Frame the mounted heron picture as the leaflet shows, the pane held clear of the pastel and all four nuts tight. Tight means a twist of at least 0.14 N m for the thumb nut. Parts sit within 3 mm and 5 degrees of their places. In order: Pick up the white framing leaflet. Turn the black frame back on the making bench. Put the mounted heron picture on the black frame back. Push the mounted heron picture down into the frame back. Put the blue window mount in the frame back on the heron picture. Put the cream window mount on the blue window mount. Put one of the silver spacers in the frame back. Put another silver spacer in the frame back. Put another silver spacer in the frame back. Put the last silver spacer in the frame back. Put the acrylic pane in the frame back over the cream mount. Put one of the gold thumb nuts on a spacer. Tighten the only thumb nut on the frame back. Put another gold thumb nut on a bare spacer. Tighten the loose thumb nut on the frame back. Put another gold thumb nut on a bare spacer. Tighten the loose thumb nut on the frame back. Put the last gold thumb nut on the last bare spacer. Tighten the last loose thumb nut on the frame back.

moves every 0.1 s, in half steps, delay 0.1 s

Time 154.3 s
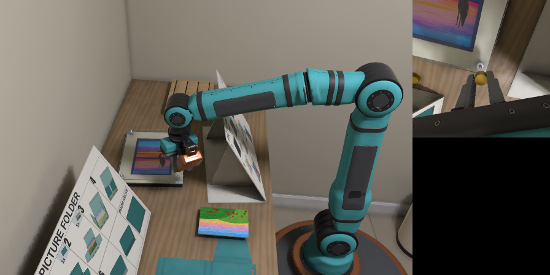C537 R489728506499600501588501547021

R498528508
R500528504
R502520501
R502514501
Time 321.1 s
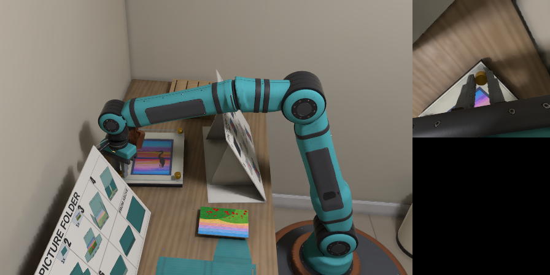C537 R442737506500600500418500557021

R503496500500630500508
R503496500500554500500
R503496499500466500514
R503496499500398500508
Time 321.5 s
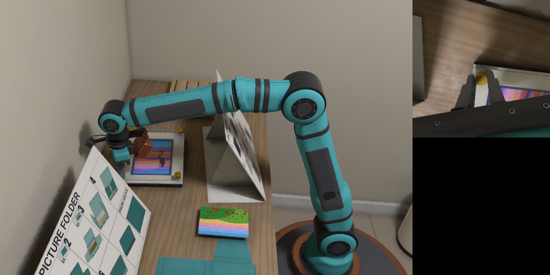C537 R442737506500600500462500592031

R503498499500368500500
R503498499500358500500
R503498500500356500500
R503496501500354500500
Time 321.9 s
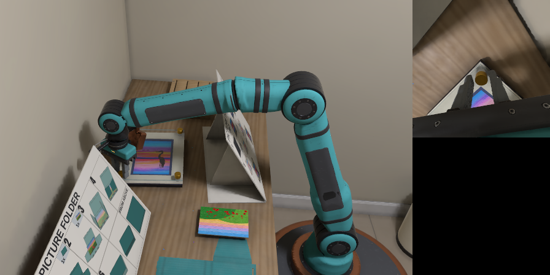C537 R442737506500600500411500545029

R502496499501354502500
R502496500500356502500
R502496500500370502495
R502498501500446500500
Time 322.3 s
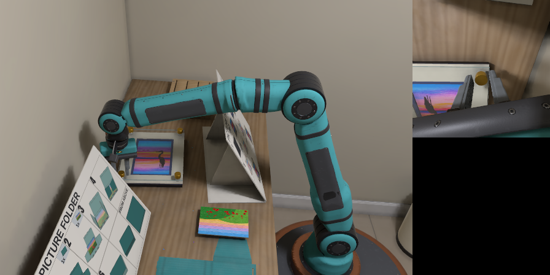C537 R442736506500600500406500465028

R503498499500534500489
R503498499500602500500
R503496499500634500500
R502496501500642500500
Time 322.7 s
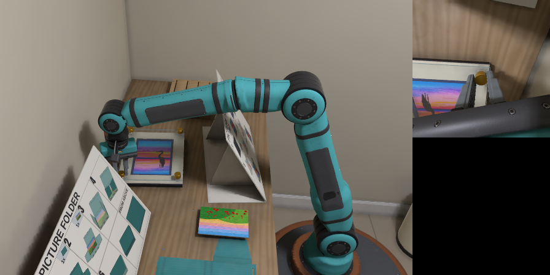C537 R442736506500600500402500479021

R502496500500644500491
R502496500500644500500
R502496499500644500500
R503496501500646500500
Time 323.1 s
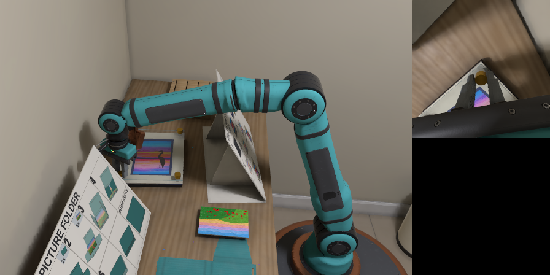C537 R442737506500600500418500557021

R503496500500638500500
R503496500500600500500
hold
hold
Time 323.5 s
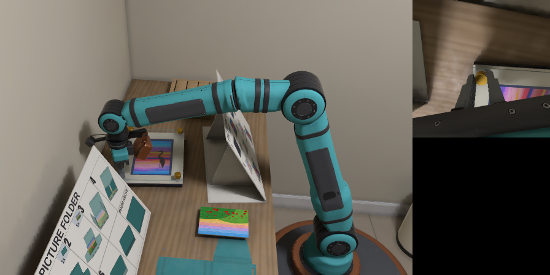C537 R441737506500600500473500596021

R502496500500506500500
hold
hold
hold
R504496501500456500515
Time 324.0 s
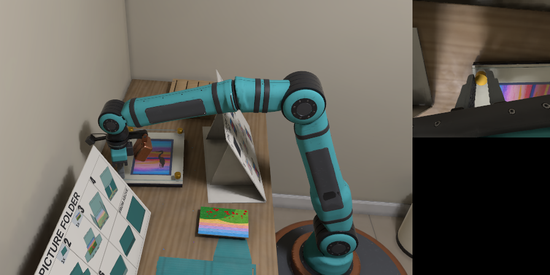C537 R441737506500600500478500598021

R504496501500410500508
R504496501500372500500
R503496499500360500500
R501496498500356500500
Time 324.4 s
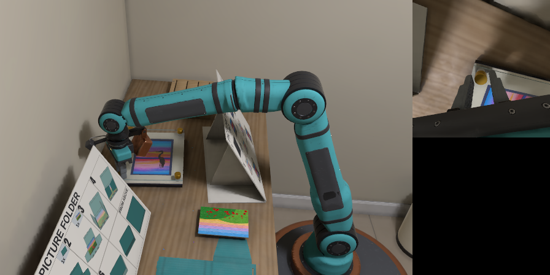C537 R442736506500600500443500582029

R501498499500356500500
R502498499501356502500
R502498499501356502500
R502496500500356502500
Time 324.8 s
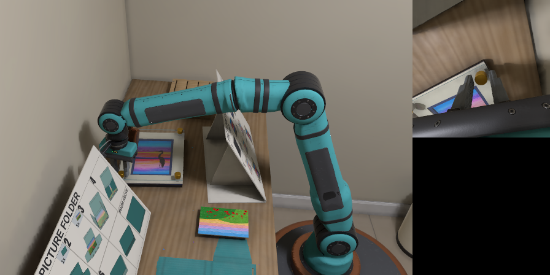C537 R441737506501600500401501516029

R502496500500370500495
R502498500500446500500
R502498501500534500489
R504496500500602500500
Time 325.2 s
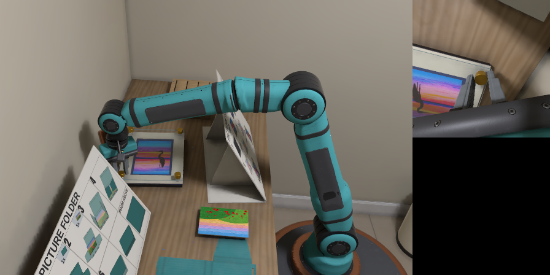C537 R441737506500600500414501449024

R503496499500632500500
R503496499500642500500
R502496498500644500500
R502498500500644500500
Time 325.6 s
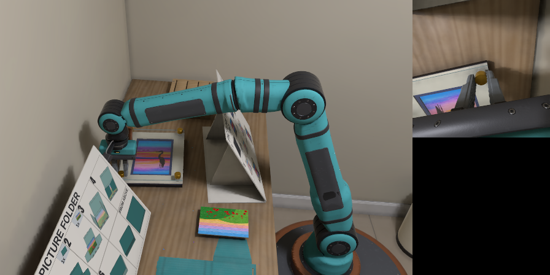C537 R441737506501600500400501509021

R502498499500644500500
R502498499500644500500
R503498500500630500508
R503498500502554501500
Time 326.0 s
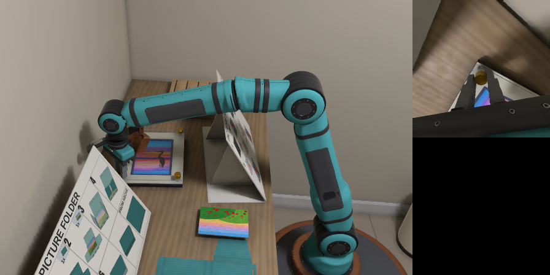C537 R442737506500600500438501579021

R503498499502468501515
R502498501500398500508
R502496501500368500500
R502496501500358500500
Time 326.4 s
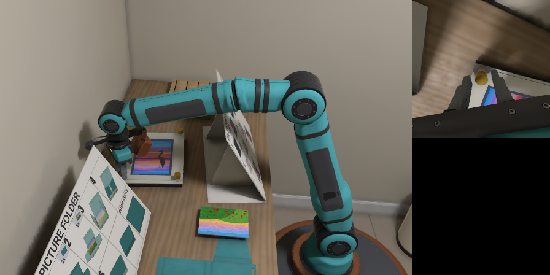C537 R442737506500600500443500582035

R503496500500356500500
R504496500500356500500
R504496499500356500500
R504496499500356502500
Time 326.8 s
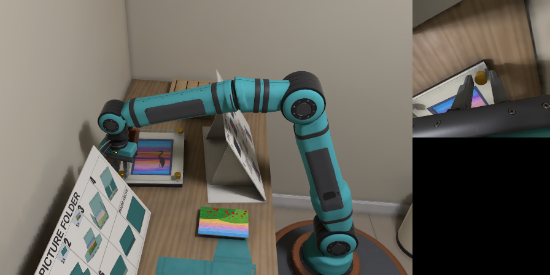C537 R442737506501600500401501516029

R502496500500370502495
R502496500500446502500
R502498501500534500489
R503498499500602500500
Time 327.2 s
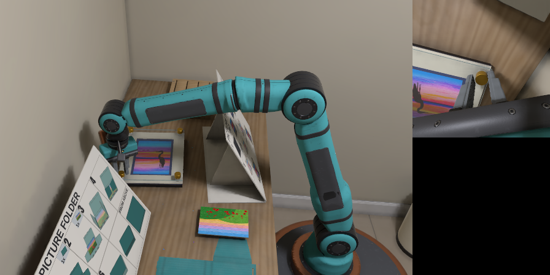C537 R442737506500600500414500449024

R504498500500632500500
R503498499500642500500
R502498498500644500492
R504498500500646500500
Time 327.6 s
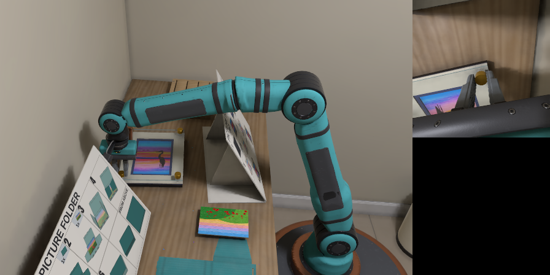C537 R442737506500600500400500509021

R504498499500644500500
R504496498500644500500
R504496499500636500500
R504496498500600500500
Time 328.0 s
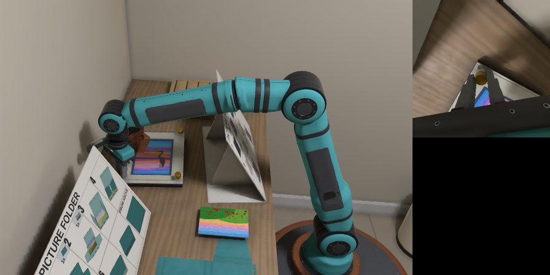C537 R442737506500600500438500579021

R504496500500556500500
R504496499
hold
hold
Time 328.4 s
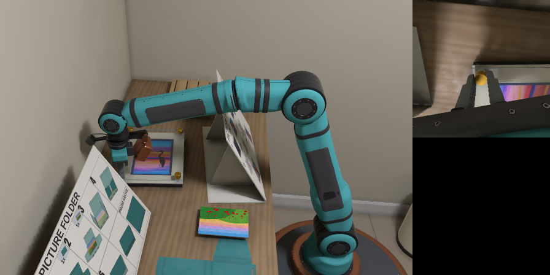C537 R442737506500600500478500597021

hold
R502496500
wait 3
R502496498500454500515
R502496498500410500508
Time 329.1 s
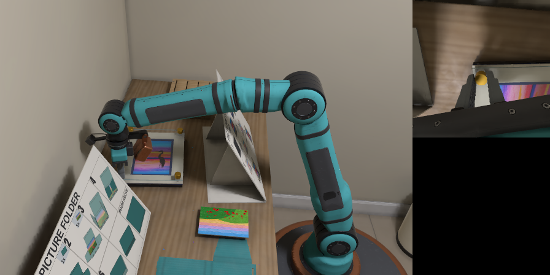C537 R442737506500600500477500597021

R502498499500372500500
R502498501500360500500
R502498501500356500500
R503498500500356500500
